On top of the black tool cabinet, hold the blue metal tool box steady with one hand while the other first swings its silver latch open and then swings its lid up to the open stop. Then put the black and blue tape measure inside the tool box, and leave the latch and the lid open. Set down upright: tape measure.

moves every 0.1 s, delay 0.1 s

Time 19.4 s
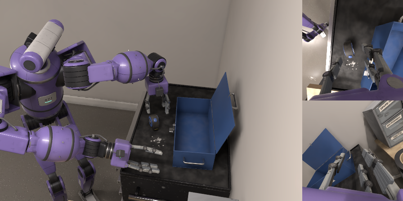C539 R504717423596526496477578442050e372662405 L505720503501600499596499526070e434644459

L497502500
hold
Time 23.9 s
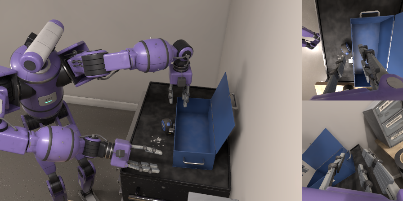C539 R504717423596526496477578442050e372662405 L529701497499600503600502491050e449636469

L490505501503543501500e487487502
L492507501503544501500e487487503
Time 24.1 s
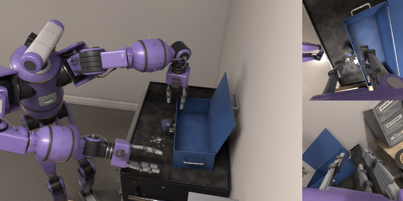C539 R504717423596526496477578442050e372662405 L527701497499600505591503459050e446633470

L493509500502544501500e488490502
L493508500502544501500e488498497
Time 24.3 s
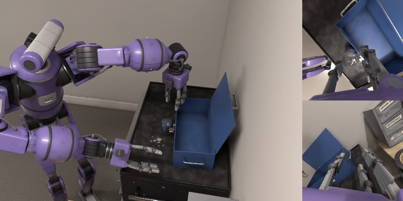C539 R504717423596526496477578442050e372662405 L525703497501600507573504432050e444630470

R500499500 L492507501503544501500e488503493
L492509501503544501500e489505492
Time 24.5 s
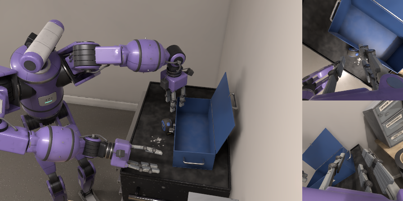C539 R504717423596526496477578442050e372662405 L524705497503600508547506412050e441631469

L494510500502543501500e491508491
L495510500502543501500e492503495
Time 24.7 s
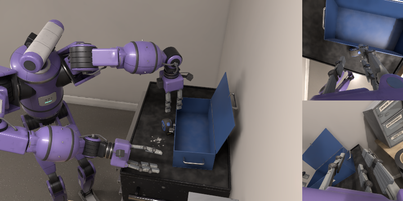C539 R504717423596526496477578442050e372662405 L522707497505599509515508401050e439632467

L495510500502544501500e492502496
L495509500502545501500e493503496
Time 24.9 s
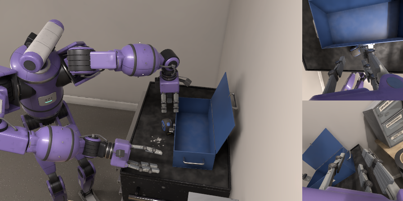C539 R504717423596526496477578442050e372662405 L521709497507599508483509402050e437632467

L495510501503545501500e494504496
L495510500503545501500e494504496
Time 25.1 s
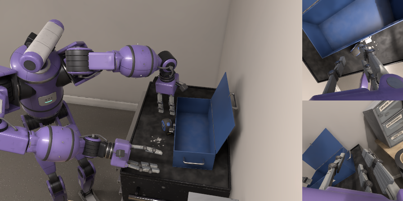C539 R504717423596526496477578442050e372662405 L520711497509599507451511414050e436633466

L495510500502543501500e496504496
L495509500502540501500e497507495
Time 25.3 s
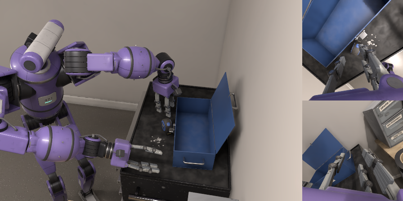C539 R504717423596526496477578442050e372662405 L519714497511599506425512435050e435634465

L497507500502531501500e498504497
L498505500501520501500e499499500
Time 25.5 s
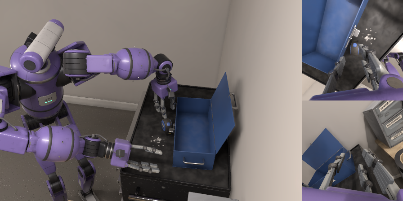C539 R504717423596526496477578442050e372662405 L518716497512599504410512459050e434635464

L499502500500511500500
hold
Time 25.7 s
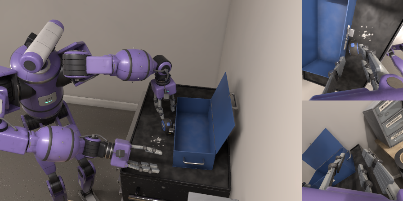C539 R504717423596526496477578442050e372662405 L518716497512599504405512470050e434634464

hold
hold
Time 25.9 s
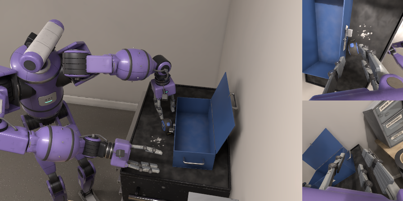C539 R504717423596526496477578442050e372662405 L517717497512599503405513472050e434634464

L500505500
L500511500
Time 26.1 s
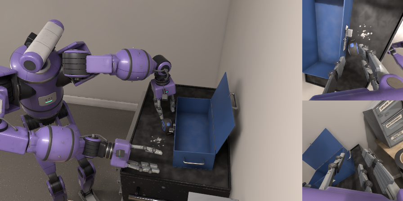C539 R504717423596526496477578442050e372662405 L517717497512599503405512472050e435635464

L500519500
L501524500
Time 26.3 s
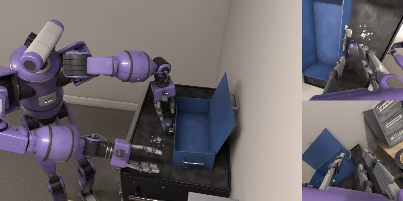C539 R504717423596526496477578442050e372662405 L518721497512599503405512472050e435636464

L501525500500500501500
L500523500
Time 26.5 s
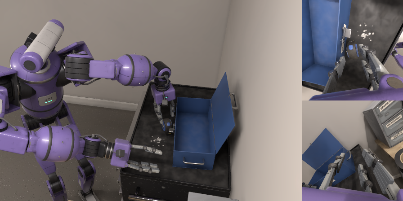C539 R504717423596526496477578442050e372662405 L518727497511599503405512472050e437639463

L500520499
L500518500
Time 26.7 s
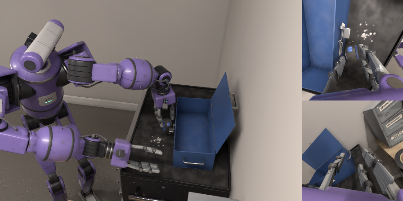C539 R504717423596526496477578442050e372662405 L518731497511599503405512472050e439641462

L500517500
L500516500
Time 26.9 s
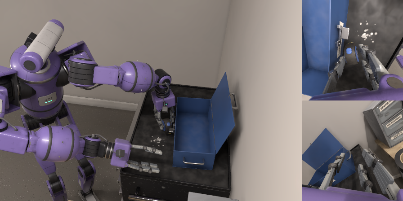C539 R504717423596526496477578442050e372662405 L518735497511599503405512472050e440643461

L500514500
L499511500500500500465
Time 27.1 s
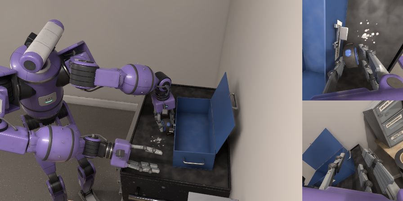C539 R504717423596526496477578442050e372662405 L518738497511599503405512472050e441645461

L499506500
L499502500500500501500
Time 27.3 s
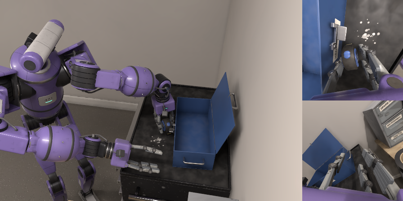C539 R504717423596526496477578442050e372662405 L518740497511599503405512472050e441645461

L500501500499500504500
L500500500498500507500
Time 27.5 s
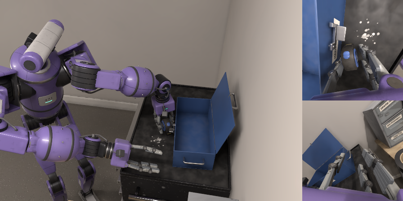C539 R504717423596526496477578442050e372662405 L517740497509600503405509472045e442645461

L501499500498500507500
L500499501498500506500
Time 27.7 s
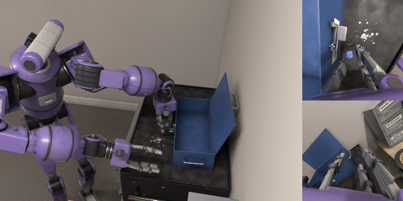C539 R504717423596526496477578442050e372662405 L518740497503600502404503472032e446645463

L500499500
hold
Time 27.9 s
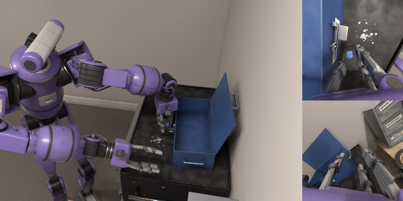C539 R504717423596526496477578442050e372662405 L518740497500600501404500472032e448645463

hold
L499496500
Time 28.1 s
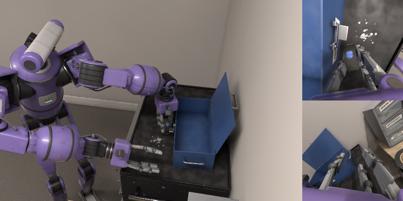C539 R504717423596526496477578442050e372662405 L518740497500600501404500472032e447645463

L497491501
L495482502e494486505
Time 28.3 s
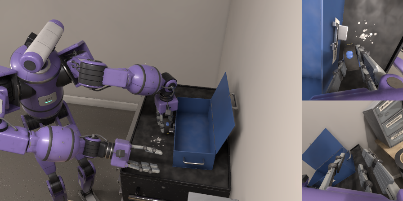C539 R504717423596526496477578442050e372662405 L517738497500600500404500472032e447644463

L494474502500500501500
L495465502
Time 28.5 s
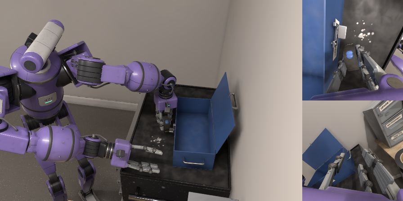C539 R504717423596526496477578442050e372662405 L516733498500600500404500472032e445640465

L497459501500500500500
L500455500
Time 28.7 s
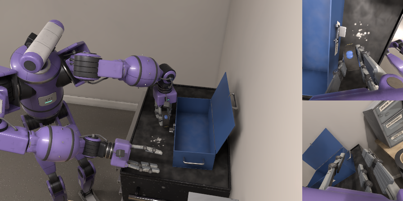C539 R504717423596526496477578442050e372662405 L515724498500600500404500472032e442636466

L503455500
L511458499
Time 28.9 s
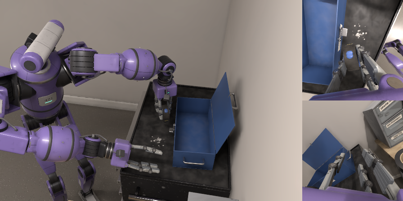C539 R504717423596526496477578442050e372662405 L516714498500600500404500472032e440632468

L521464498
L532473497
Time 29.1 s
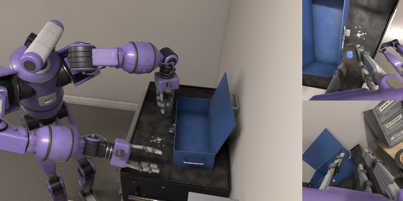C539 R504717423596526496477578442050e372662405 L520706498500600501404500472032e442630470

L541483496
L545492496
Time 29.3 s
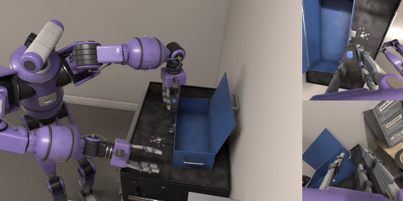C539 R504717423596526496477578442050e372662405 L528702497499600501404499472032e449631472

L546498497
L542505498
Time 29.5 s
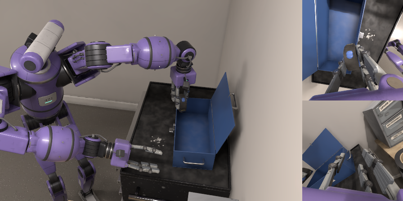C539 R504717423596526496477578442050e372662405 L538701496499600501404499472032e457633475

L536511498
L526512498
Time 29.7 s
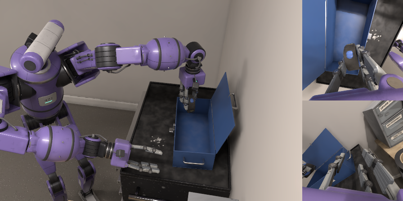C539 R504717423596526496477578442050e372662405 L546704496499600501404499472032e464637478

L516510499
hold
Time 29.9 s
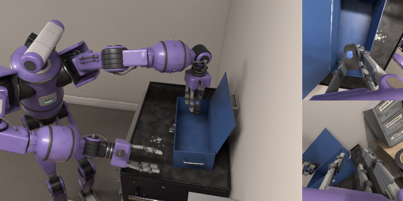C539 R504717423596526496476578442050e372662405 L550706495499600501404499472032e468639479

L501501500
hold
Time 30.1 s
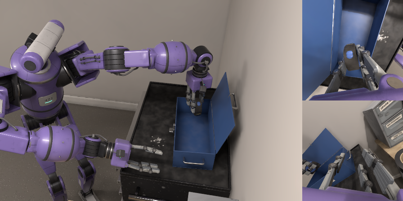C539 R504717423596526496477578442050e372662405 L551706495500600500404500472032e468639479

hold
L500506499
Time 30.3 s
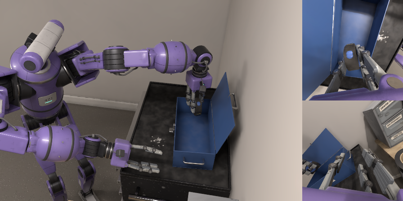C539 R504717423596526496477578442050e372662405 L551706495500600500404500472032e468639479

L500515500
L500527500
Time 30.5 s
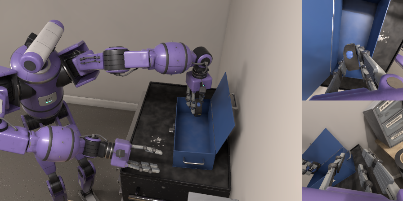C539 R504717423596526496477578442050e372662405 L551710495500600500404500472032e468641479

L500537500e504513495
L500543500e505517494
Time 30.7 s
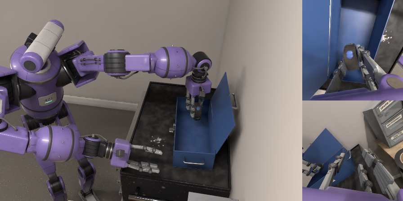C539 R504717423596526496477578442050e372662405 L551718495500600500404500472032e469644478

L499543500e507518495
L499538500
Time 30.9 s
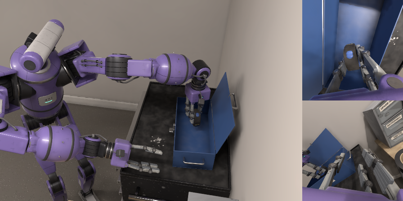C539 R504717423596526496477578442050e372662405 L551728495499600500404500472032e471648476

L500529500
L499521501
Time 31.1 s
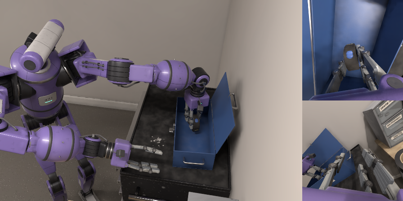C539 R504717423596526496477578442050e372662405 L551735495500600501404500472032e472651476

L499514500
L500508500
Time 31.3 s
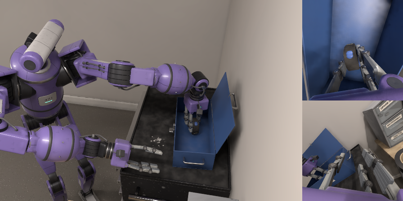C539 R504717423596526496477578442050e372662405 L551738495500600500404500472032e472653475

L500504500
hold
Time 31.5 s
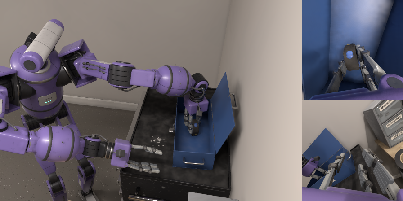C539 R504717423596526496477578442050e372662405 L551739495500600501404500472032e472654475

hold
L500501500500500500518
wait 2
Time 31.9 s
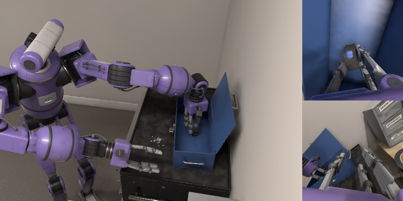C539 R504717423596526496477578442050e372662405 L551739495500600501404500472032e472654475

hold
hold
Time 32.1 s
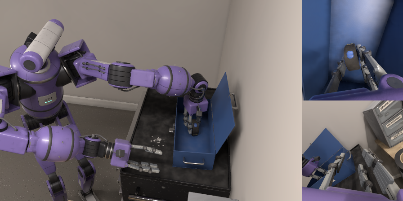C539 R504717423596526496477578442050e372662405 L551739495500600501404500472049e472654475

L500500500
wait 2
L500499500500500500510
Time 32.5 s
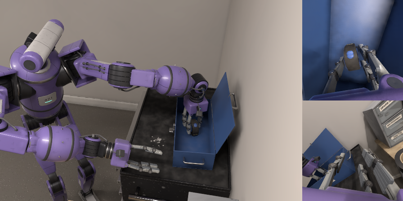C539 R504717423596526496477578442050e372662405 L551739495500600501404500472050e472654475

L500493500
L500485500
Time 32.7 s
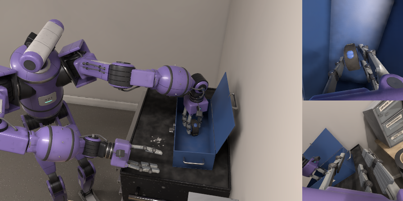C539 R504717423596526496477578442050e372662405 L551738495500600501404500472050e472653475

L500475500
L499467500
